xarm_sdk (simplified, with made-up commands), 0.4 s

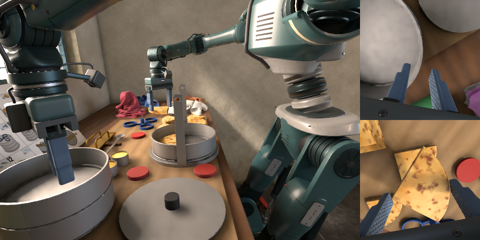R 467 -180 123, 2 2 -100, 68 74 3, 87. L 540 396 152, 0 0 -100, -70 71 -1, 30. Base. Camera 333 678 306, 6 -96 -28, -100 -5 -6
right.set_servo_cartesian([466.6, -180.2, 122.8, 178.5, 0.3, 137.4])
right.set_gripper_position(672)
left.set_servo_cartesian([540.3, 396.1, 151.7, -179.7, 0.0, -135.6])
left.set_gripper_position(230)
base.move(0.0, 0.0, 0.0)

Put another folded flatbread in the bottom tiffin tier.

right.set_servo_cartesian([484.3, -122.5, 142.2, 178.1, 0.0, 151.4])
right.set_gripper_position(596)
left.set_servo_cartesian([540.3, 396.2, 151.6, -179.7, 0.0, -135.6])
